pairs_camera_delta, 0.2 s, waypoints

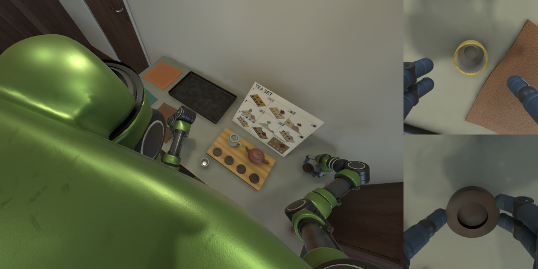R 644 195 829, 1 42 91, 34 85 -39, 50, tips 0 -33 145, 12 33 147, -12 35 147. L -143 -13 869, 0 42 91, -96 -25 12, 79, tips 0 48 145, 12 -47 147, -12 -47 147. Base. Head 37 65. Camera 892, 0 -42 -91

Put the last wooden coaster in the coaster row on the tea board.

R: position x=-37 y=+15 z=-16 rotation rx=+0.0 ry=-1.7 rz=-2.5 grip=-14 thumb thumb_x=+0 thumb_y=+9 thumb_z=-2 index index_x=+0 index_y=-8 index_z=-1 middle middle_x=+0 middle_y=-9 middle_z=-1 | L: position x=+0 y=+0 z=+0 grip=+1 thumb thumb_x=+0 thumb_y=+0 thumb_z=+0 index index_x=+0 index_y=+0 index_z=+0 middle middle_x=+0 middle_y=+0 middle_z=+0 | base forward=+0 left=+0 turn_left=+0.0
